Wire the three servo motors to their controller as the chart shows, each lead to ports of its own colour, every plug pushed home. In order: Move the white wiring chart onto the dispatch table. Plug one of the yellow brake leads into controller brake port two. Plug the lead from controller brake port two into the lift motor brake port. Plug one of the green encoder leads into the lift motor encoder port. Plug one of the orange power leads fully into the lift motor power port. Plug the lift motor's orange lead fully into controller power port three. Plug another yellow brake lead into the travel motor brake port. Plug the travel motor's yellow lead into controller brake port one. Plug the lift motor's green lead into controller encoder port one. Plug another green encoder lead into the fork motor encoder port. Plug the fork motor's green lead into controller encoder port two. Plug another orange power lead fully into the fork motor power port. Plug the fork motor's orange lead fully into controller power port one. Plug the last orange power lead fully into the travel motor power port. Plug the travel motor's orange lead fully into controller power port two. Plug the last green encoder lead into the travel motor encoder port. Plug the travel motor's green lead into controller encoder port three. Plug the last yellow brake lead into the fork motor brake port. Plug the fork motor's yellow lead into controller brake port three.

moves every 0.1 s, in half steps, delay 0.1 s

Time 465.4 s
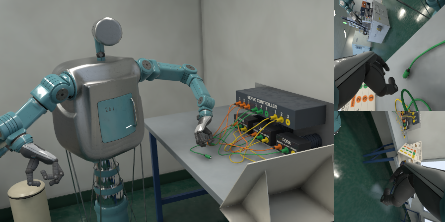C516 R397624481506586449594512531012t517528607i518566608m506544574e331609543 L536656620537587467566500575012t517473606i518434607m506456574e520583715

L499530502
L499512502
hold
hold
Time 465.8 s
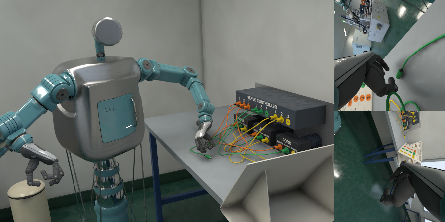C516 R397624481506586449594512531012t517528607i518566608m506544574e331609543 L536662620538587467566500576012t517473606i518434607m506456574e520587714

L499514502500502500500
L499526502500504500500
L501530502501504498500
L500528500
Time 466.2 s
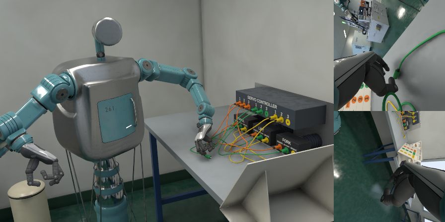C516 R397624481506586449594512531012t517528607i518566608m506544574e331609543 L536665620537587467567500574012t517473606i518434607m506456574e520589713

L500526500
L500522500
L500514500
hold
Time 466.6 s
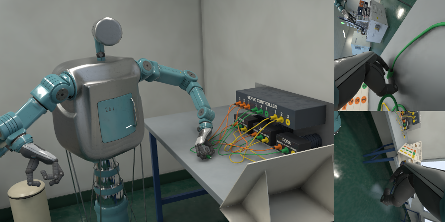C516 R397624481506586449594512531012t517528607i518566608m506544574e331609543 L536670620537586467567500574012t517473606i518434607m506456574e520592712

hold
Lt500498500i500502500
Lt500495500i500505500
hold
Li501505500
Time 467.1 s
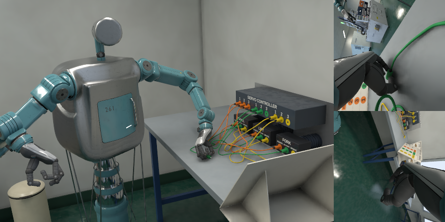C516 R397624481506586449594512531012t517528607i518566608m506544574e331609543 L536670620538586467567499574008t517470606i518437607m506456574e520592712

Li501505500
Lt500498500
Lt501500499i500502499
Lt501497498i500504498m500500497
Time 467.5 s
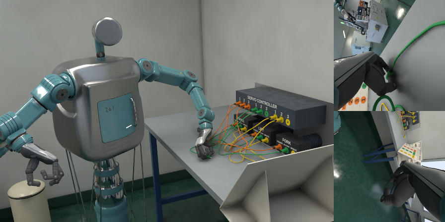C516 R397624481506586449594512531012t517528607i518566608m506544574e331609543 L536670620538586467567499574004t517468607i519441608m506456574e520592712

hold
Lm500500497
Lt500497499m500500497
L500494500m500500497
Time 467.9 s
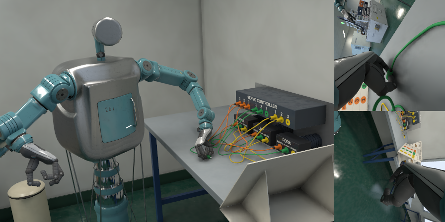C516 R397624481506586449594512531012t517528607i518566608m506544574e331609543 L536670620538586467567499574004t518467606i518441608m506456571e520592712

L500488500i501504498m500500497
L500478500
L500472500m500500497
L500480500
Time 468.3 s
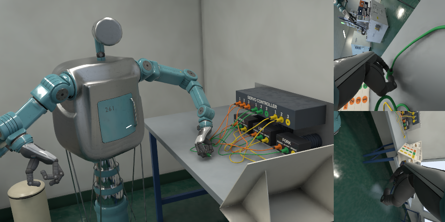C516 R397624481506586449594512531012t517528607i518566608m506544574e331609543 L536667620538586467567499574003t518467606i518441608m507456567e520591712

hold
hold
Lm500499499
L502496501t500496498i501506497
L506474502502496501500t501492496i502509495
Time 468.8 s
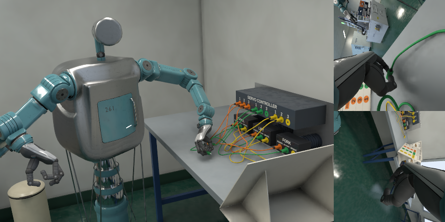C516 R397624481506586449594512531012t517528607i518566608m506544574e331609543 L536665620538586467567499574004t518467606i518441608m507456565e520589713

L512450503502490501500t501488494i502513493
L517436505504488499500m500500499
L527434508504484499500t501487494
L542436514507478498500i503513493m500500499
